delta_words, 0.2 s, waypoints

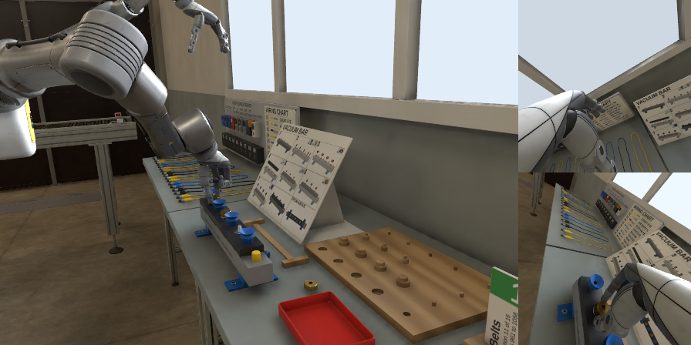R -137 318 1021, 1 100 0, 33 0 94, 15, tips 15 27 135, 17 70 135, 7 47 80, -11 43 71. L -159 -91 1338, 0 100 0, -84 0 -54, 104, tips 9 10 133, 25 -112 135, 6 -113 135, -11 -113 131. Camera 415, -1 24 97, 100 5 0

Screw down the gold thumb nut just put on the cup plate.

R right 0 cw 3 close 4t501505500i500498500m500500500r500500500 L right 0
